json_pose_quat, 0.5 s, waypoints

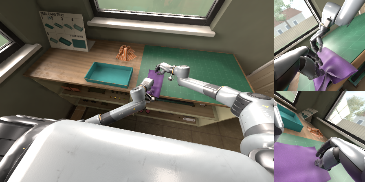R 664 -71 825, 19 34 -92, 65 66 38, 9, tips 17 34 124, 25 59 125, 6 60 124, -14 60 121. L 509 -24 825, 34 -19 -92, -90 22 -37, 11, tips 17 -32 124, 25 -60 125, 6 -59 124, -14 -60 121. Base. Head 10 60. Camera 114 12 1417, 49 9 -87, 17 -98 0
{"right": {"position": [0.664, -0.071, 0.825], "rotation": [0.027, 0.361, 0.912, 0.195], "gripper": 0.009, "thumb": [0.017, 0.034, 0.124], "index": [0.025, 0.059, 0.125], "middle": [0.006, 0.060, 0.124], "ring": [-0.014, 0.060, 0.121]}, "left": {"position": [0.509, -0.024, 0.825], "rotation": [0.078, -0.600, 0.776, -0.181], "gripper": 0.011, "thumb": [0.017, -0.032, 0.124], "index": [0.025, -0.060, 0.125], "middle": [0.006, -0.059, 0.124], "ring": [-0.014, -0.060, 0.121]}, "base": [0.000, 0.000, 0.000], "head": [0.175, 1.048]}

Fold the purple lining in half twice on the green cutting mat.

{"right": {"position": [0.659, -0.057, 0.824], "rotation": [0.021, 0.341, 0.919, 0.195], "gripper": 0.010, "thumb": [0.017, 0.033, 0.124]}, "left": {"position": [0.496, -0.028, 0.820], "rotation": [0.077, -0.610, 0.769, -0.177], "gripper": 0.025, "thumb": [0.016, -0.017, 0.126], "index": [0.024, -0.060, 0.125], "middle": [0.006, -0.060, 0.124], "ring": [-0.014, -0.059, 0.121]}, "base": [0.000, 0.000, -0.001], "head": [0.172, 1.046]}
